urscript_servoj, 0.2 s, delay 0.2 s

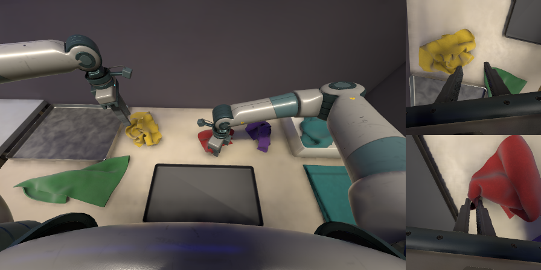R joints 77 24 -104 116 -110 78 -147, 464 -57 44, 0 0 -100, 88 -47 0, 13. L joints 101 61 -103 120 93 -84 -11, 513 328 229, 0 0 -100, -94 -34 0, 50. Torso joints 769. Base. Camera 128 4 683, 56 2 -83, 3 -100 0
servoj([1.3387, 0.4234, -1.8191, 2.0265, -1.9186, 1.3635, -2.5587]) # right
rq_move(228) # right
servoj([1.7553, 1.0570, -1.7921, 2.0918, 1.6168, -1.4684, -0.1971]) # left
rq_move(156) # left
set_torso([0.769])
set_base([0.000, 0.000, 0.0000])

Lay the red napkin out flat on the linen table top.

servoj([1.4612, 0.4560, -1.7375, 2.0470, -1.7579, 1.4255, -2.6115]) # right
rq_move(243) # right
set_base([0.000, 0.000, -0.0001])
